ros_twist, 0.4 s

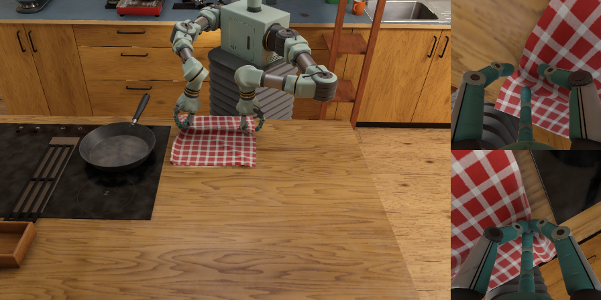R 559 135 44, 18 -17 -97, -22 -97 13, 4, tips 0 -5 147, 9 7 148, -10 9 145. L 363 315 27, -6 6 -100, 96 26 -5, 39, tips 0 28 147, 24 -14 147, -24 -14 147. Camera 1378 1223 980, -55 -57 -62, -72 69 1

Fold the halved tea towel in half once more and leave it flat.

right_twist: {linear: {x: 0.000, y: 0.000, z: 0.000}, angular: {x: 0.00, y: 0.00, z: 0.00}}
right_gripper: {position: 0.008}
right_thumb: {thumb_x: 0.000, thumb_y: 0.000, thumb_z: 0.000}
right_index: {index_x: 0.000, index_y: 0.000, index_z: 0.000}
right_middle: {middle_x: 0.000, middle_y: 0.000, middle_z: 0.000}
left_twist: {linear: {x: -0.001, y: -0.001, z: -0.015}, angular: {x: 0.00, y: 0.00, z: 0.00}}
left_gripper: {position: 0.040}
left_thumb: {thumb_x: 0.000, thumb_y: 0.000, thumb_z: 0.000}
left_index: {index_x: 0.000, index_y: 0.000, index_z: 0.000}
left_middle: {middle_x: 0.000, middle_y: 0.000, middle_z: 0.000}
